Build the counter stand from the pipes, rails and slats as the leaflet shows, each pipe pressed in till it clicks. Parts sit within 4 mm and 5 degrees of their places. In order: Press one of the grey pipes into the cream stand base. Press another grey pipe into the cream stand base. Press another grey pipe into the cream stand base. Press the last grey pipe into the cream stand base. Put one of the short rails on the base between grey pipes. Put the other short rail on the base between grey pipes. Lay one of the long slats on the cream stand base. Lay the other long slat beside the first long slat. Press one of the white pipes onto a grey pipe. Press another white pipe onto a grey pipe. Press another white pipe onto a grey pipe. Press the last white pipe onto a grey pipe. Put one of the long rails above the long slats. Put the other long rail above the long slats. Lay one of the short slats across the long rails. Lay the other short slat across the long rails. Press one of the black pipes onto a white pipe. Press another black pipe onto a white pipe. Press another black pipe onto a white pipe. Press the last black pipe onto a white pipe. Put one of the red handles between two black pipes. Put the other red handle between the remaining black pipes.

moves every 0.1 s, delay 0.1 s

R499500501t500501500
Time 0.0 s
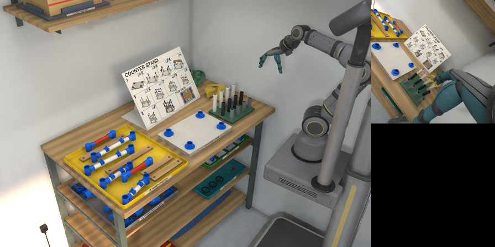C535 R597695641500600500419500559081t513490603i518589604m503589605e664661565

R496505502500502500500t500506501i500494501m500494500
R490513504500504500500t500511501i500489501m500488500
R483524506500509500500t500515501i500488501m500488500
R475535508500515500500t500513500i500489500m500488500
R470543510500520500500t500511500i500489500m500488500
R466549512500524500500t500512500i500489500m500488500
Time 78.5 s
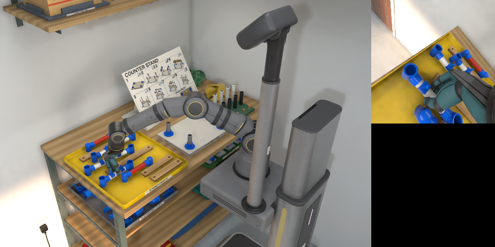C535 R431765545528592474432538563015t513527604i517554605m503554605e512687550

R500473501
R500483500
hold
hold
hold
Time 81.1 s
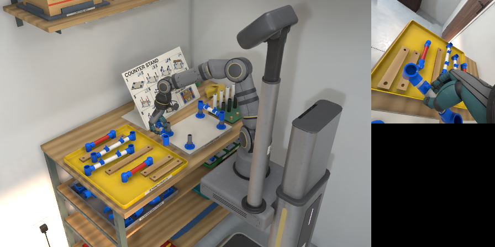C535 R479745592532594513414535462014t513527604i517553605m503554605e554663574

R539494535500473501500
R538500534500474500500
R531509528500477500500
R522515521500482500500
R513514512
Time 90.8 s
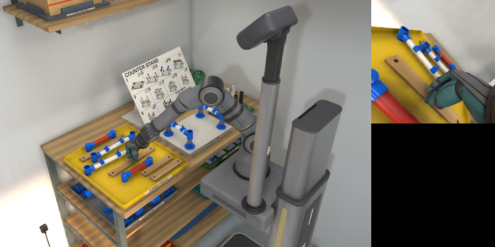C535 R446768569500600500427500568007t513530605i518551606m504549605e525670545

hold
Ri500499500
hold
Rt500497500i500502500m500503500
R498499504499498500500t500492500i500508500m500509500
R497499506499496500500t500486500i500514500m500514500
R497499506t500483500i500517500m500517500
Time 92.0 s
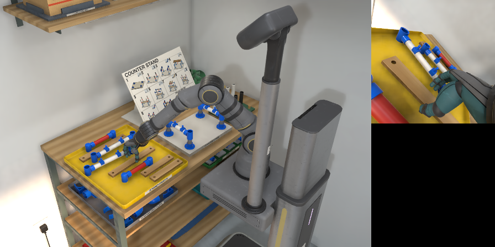C535 R444768571500600500424500565044t512511605i518568606m504568605e525670547

R501509501
R501511500
hold
hold
hold
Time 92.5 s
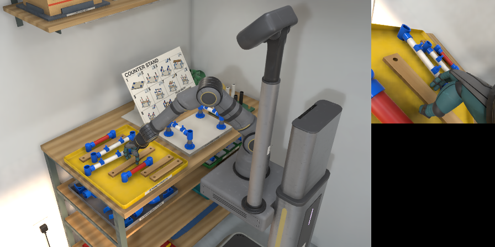C535 R444771571500600500424500565045t512511605i518568606m504568605e523672546

hold
R500500501
hold
R500500501t500504500i500497500m500497500
R500501501t500506500i500495500m500495500
R500502501i500495500m500495500
Rt500505500i500494500m500495500
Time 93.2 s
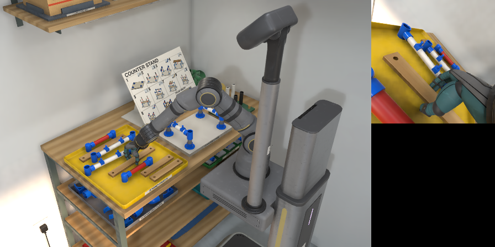C535 R444772571500600500424500565037t513515605i518564606m504564605e523672546

Rt500504500i500494500m500495500
Rt500504500i500494500m500495500
Rt500504500i500494500m500495500
Rt500503499i500497499m500499499
Rt501510498i500493498m500498499
Rt501517496i500490497m500496498
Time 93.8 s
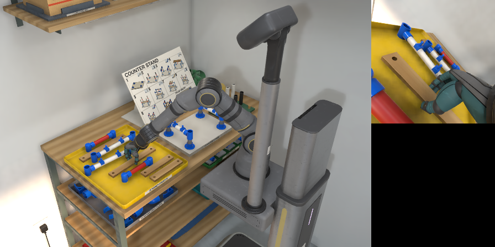C535 R444772571500600500424500565029t513517605i518559606m504559605e523672546

Rt502518495i499488497m500495498
Rt501518495m500494498
Ri499487497
R501499500
R501492500
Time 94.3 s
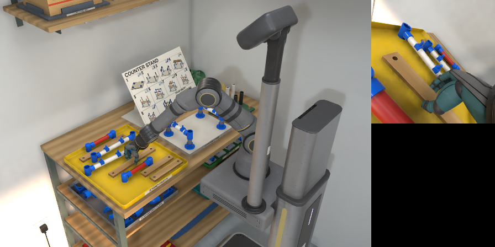C535 R444772571500600500424500565027t512520604i517559605m504559605e523672545

R501483500
R500472500
R499467500
R499473499
R500483500
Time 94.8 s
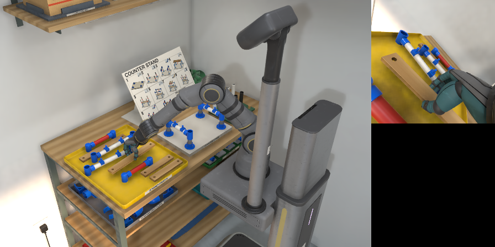C535 R444763570500600500424500565027t512519604i517559606m504559605e527668547

R500492500
hold
hold
hold
R508492507
R517484513
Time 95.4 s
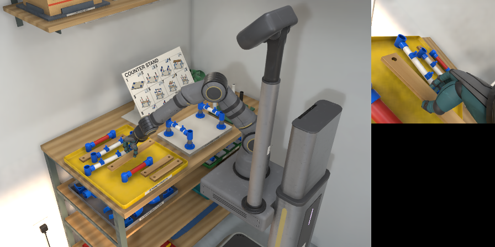C535 R444762570500600500424500565027t512519604i517559606m504559605e528668548

R530472522500501500500
R539463528
R546457532500501500500
R549455533500501500500
R551456534500502500500
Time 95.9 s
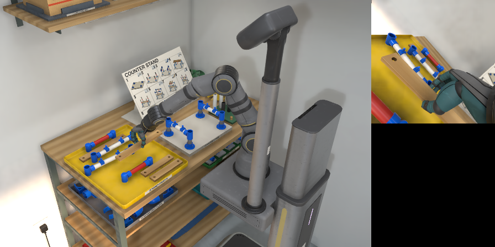C535 R456750579499600500425500566027t512519604i517559606m504559605e543659550

R552458536
R554462537500502500500
R556466539
R559472540
R560479542499501500500
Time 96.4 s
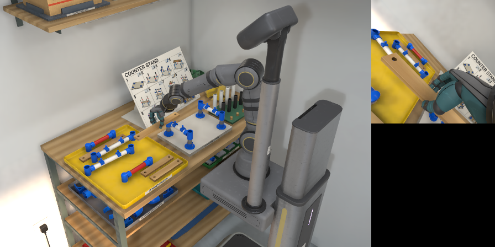C535 R474736591499600500426499568027t512519604i517559606m504559605e559654548

R562489543499502500500
R562497544
R562506543
R561512542500501500500
R559517540500501500500
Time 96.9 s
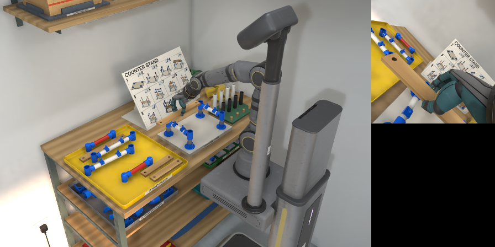C535 R499732609498600499428500569027t512519604i517559606m504559605e572654544

R555521537
R544522530500501500500
R532522523
R518516514
R509510508
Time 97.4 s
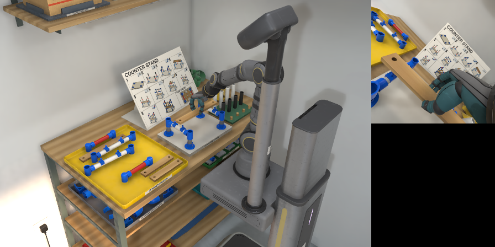C535 R517740621497600498428499570027t512519604i517559606m504559605e572654548

hold
hold
R500500501
hold
hold
R498502499501501501500
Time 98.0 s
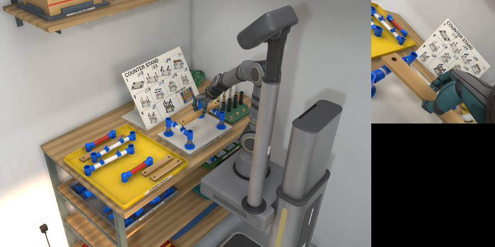C535 R518742622498600499429499570027t512519604i517559606m504559605e571654548

R497505498502501501500
R498507498
R499508499
R500507501
R499507501
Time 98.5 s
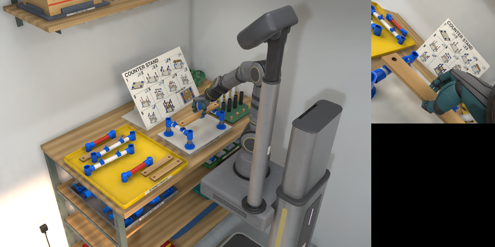C535 R517744622497600500429498571027t512519604i517559606m504559605e571654549

R500507501
R500507501
hold
hold
hold
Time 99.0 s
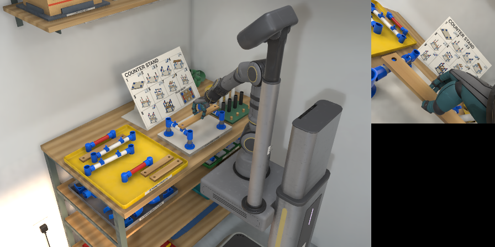C535 R517746622497600500429498571027t512519604i517558606m504559605e569654550

hold
Rt503517496m500494499
hold
hold
R500502501
R500504501
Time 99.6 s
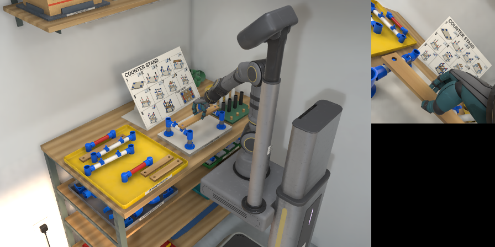C535 R517746622497600500429498571027t513519604i517558606m503559605e569654550

R499506501
R499507501
hold
hold
R500500501
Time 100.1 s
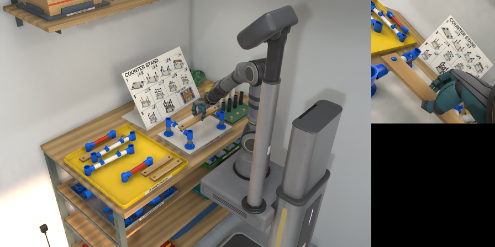C535 R517748622497600500429497570027t513519604i517558605m503559605e567654551

hold
R500500500
hold
hold
hold
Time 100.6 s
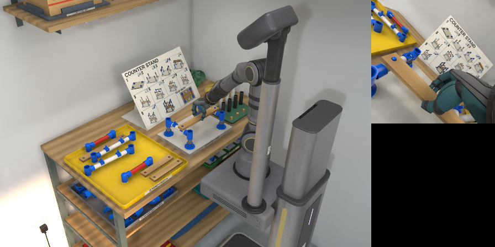C535 R517748622497600500429498571027t513519604i517558606m503559605e567654550

R500499501t502516496i500489497
Rt501507499i500495499m500498500
R501498501t500499500i500501500m500501500
Rt500499500
R501497500t500499500i500502500m500502500
R500496500t500498500i500502500m500502500
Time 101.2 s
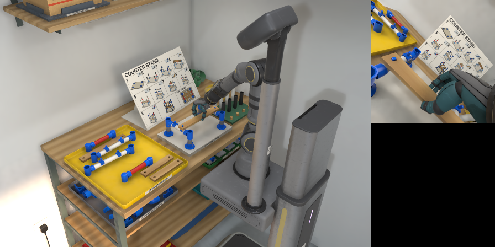C535 R517748622497600500429498571031t513517605i518560606m503560606e567654550

R499487500t500496500i500504500m500504500
R495477499501500501500i500504500m500504500
R483468496t500498500
R469464492501499501500
R453469486502499501500
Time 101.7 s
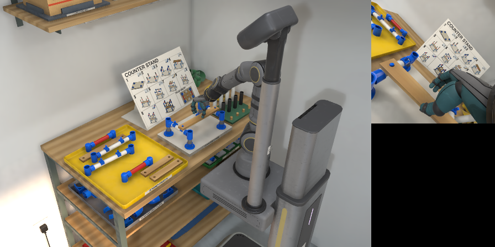C535 R515741621496600501429496570039t512513605i518564606m503565606e572654547

R441477482
R433487479502500501500
R429494479502500502500
R426500479
R424504478502499503500
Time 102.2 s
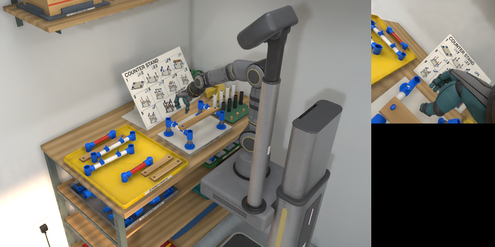C535 R492734614496600504429494570039t512513605i518565606m503565606e564654548

R423508477
R424511477502499503500
R425516478
R427520479502499502500
R429524480502499502500
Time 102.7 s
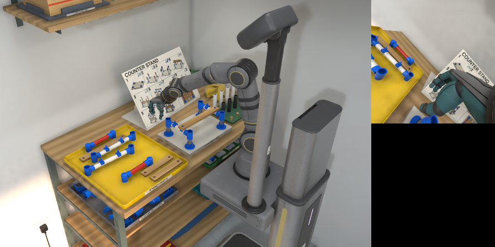C535 R466737606493600505428492569039t512513605i518565606m503565606e550657552

R430526480502499502500
R430527481502500502500
R429528481502500503500
R431529482503500503500
R436529483
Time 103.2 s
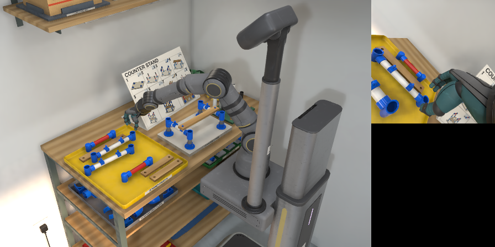C535 R437747598492599508428489568039t512513605i518565606m503565606e524671551

R450529486502499502500
R464526489
R480519494
hold
hold
